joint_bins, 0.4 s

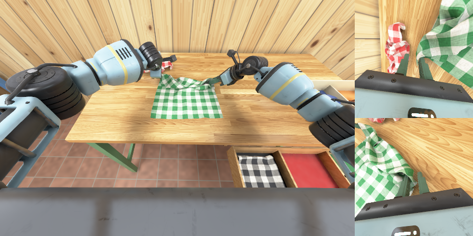R joints 99 34 -67 66 -93 49 -24, 734 -191 839, 49 51 -71, 72 -69 0, 20. L joints 116 11 -95 53 -124 54 -35, 787 101 860, 67 0 -75, -75 0 -67, 26. Torso joints 356. Base. Head 0 55. Camera 204 0 1246, 57 0 -82, 0 -100 0

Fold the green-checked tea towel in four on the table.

137 140 124 147 124 145 144 65 136 140 131 154 138 148 131 65 128 128 128 128 128 128
